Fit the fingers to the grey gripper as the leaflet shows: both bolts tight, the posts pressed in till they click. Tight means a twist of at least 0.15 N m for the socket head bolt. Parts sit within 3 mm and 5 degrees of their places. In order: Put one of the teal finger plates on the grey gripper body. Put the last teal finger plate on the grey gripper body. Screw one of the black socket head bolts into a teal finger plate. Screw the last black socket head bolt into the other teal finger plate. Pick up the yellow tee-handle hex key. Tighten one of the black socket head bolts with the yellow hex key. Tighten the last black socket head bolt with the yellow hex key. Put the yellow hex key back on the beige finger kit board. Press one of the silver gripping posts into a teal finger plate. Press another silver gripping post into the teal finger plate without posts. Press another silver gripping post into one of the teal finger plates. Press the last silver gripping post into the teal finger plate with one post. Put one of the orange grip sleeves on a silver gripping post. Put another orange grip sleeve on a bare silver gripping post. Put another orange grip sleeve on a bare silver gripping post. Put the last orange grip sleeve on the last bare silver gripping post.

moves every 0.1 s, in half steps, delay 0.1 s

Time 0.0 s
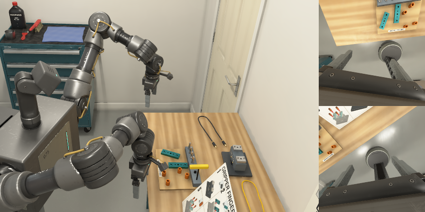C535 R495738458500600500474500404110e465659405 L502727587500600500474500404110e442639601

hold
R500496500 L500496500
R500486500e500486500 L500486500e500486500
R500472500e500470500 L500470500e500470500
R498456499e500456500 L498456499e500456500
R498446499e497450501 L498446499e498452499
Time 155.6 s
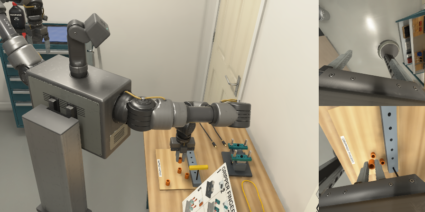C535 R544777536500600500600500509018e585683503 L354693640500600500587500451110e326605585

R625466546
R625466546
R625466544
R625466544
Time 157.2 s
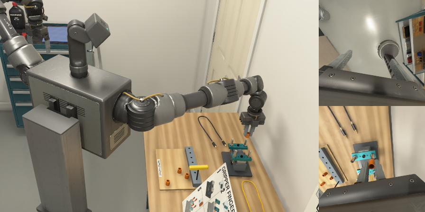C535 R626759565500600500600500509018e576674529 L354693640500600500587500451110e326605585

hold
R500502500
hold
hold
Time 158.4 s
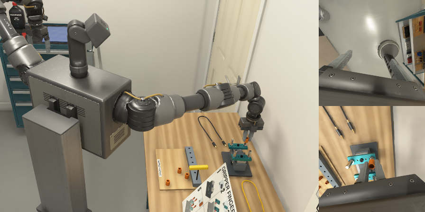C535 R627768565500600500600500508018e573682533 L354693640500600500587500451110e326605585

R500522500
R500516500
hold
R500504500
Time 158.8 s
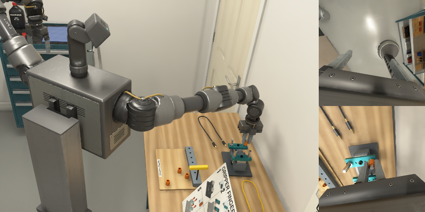C535 R627772565500600500600500508018e572686534 L354693640500600500587500451110e326605585

hold
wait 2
R500502500500500500516
hold
hold
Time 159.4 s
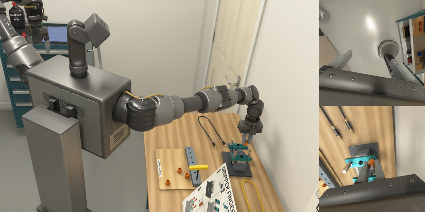C535 R627772565500600500600500508018e572686534 L354693640500600500587500451110e326605585

hold
R500492500
R500480500
R500466500
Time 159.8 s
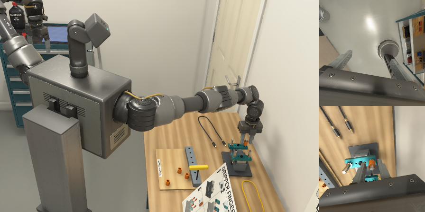C535 R627772565500600500600500509034e572686534 L354693640500600500587500451110e326605585

R500454500
R491448494
R474448490
R449462480500500502500
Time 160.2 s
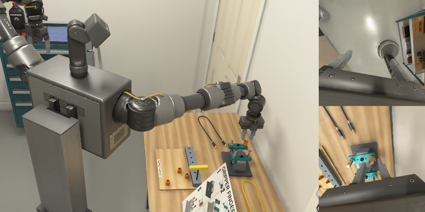C535 R626764565500600500600500508034e575679531 L354693640500600500587500451110e326605585

R424482472
R406504463500500500500
R391526458e533500397
R375542454e520510414
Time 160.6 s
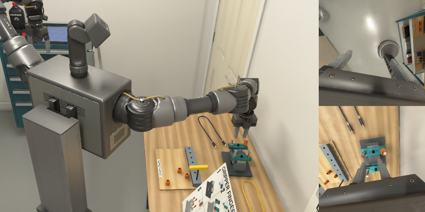C535 R613759560501600500600499508034e584672510 L354693640500600500587500451110e326605585

R366552452
R367554452
R366556450
R368554450
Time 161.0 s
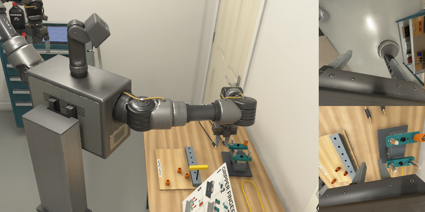C535 R589768551501600500600499509034e587675496 L354693640500600500587500451110e326605585

R366554448
R368554450e495536511
R377550454e494532523
R390542460
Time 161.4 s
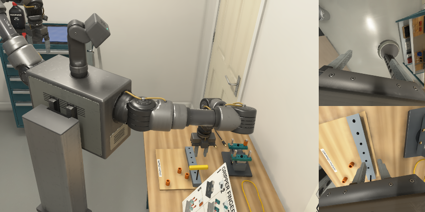C535 R563778542501600500600499508034e587682494 L354693640500600500587500451110e326605585

R413534467
R438524475
R461516484
R478510491
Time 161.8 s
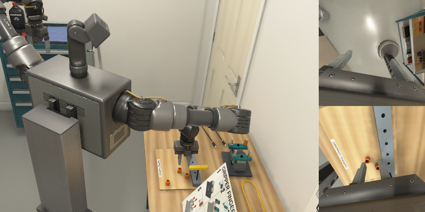C535 R545785535501600500600499508034e585688500 L354693640500600500587500451110e326605585

R491504496
hold
hold
R500502500
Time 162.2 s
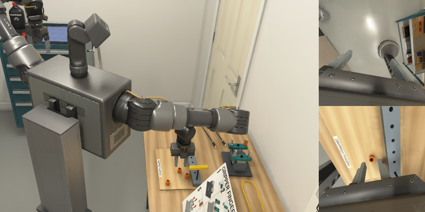C535 R542786534500600500600500508034e585690501 L354693640500600500587500451110e326605585

R500512502
R500526502
R500538500
R502542500
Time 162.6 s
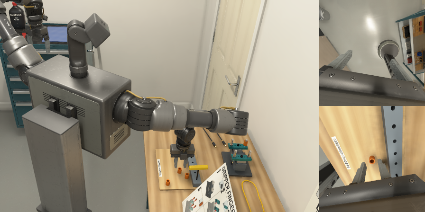C535 R542790535500600500600500508034e584691501 L354693640500600500587500451110e326605585

R500534500
R500522500
R500510500
hold
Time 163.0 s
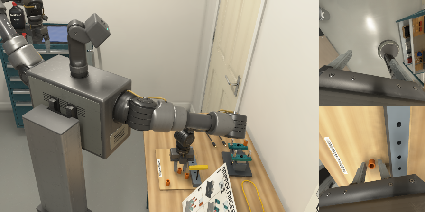C535 R542796535500600500600500508034e583696501 L354693640500600500587500451110e326605585

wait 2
R500498500500500500466
hold
R500500500
hold
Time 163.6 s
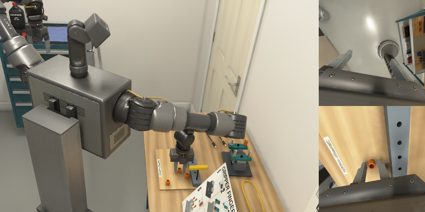C535 R542796535500600500600500508024e583696501 L354693640500600500587500451110e326605585

hold
hold
R500494500
R502480500
R520460503
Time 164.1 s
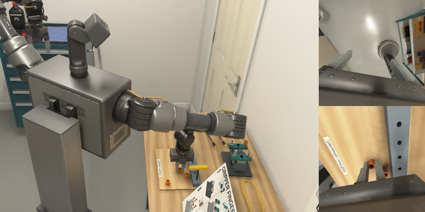C535 R542796535500600500600500508018e583696501 L354693640500600500587500451110e326605585

R548442505
R582432509e520436449
R606434511e518434441
R624436515
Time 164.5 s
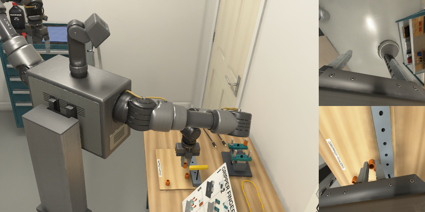C535 R550785536500600500600500508018e586688495 L354693640500600500587500451110e326605585

R630438514
R628440516
R630440516
R630438516
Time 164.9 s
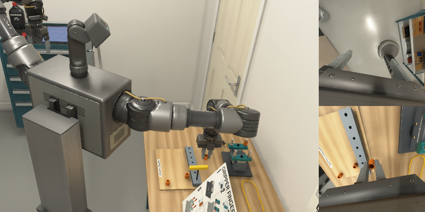C535 R575773538499600500600501508018e588678485 L354693640500600500587500451110e326605585

R630438516e502460509
R630438516e500454525
R628442516e496460544
R622452515e496476552
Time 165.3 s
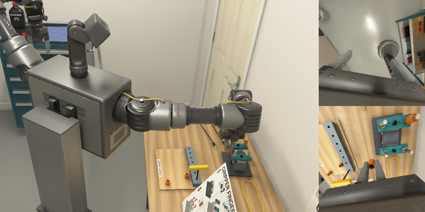C535 R601761541499600500600501508018e588671486 L354693640500600500587500451110e326605585

R610472514e493490564
R587494513e493500566
R560522508e493514554
R534532504
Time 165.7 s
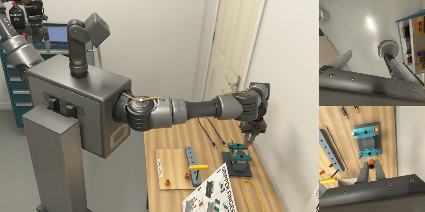C535 R622754543499600500600501508018e587668498 L354693640500600500587500451110e326604585

R514530501
R504518501
hold
hold
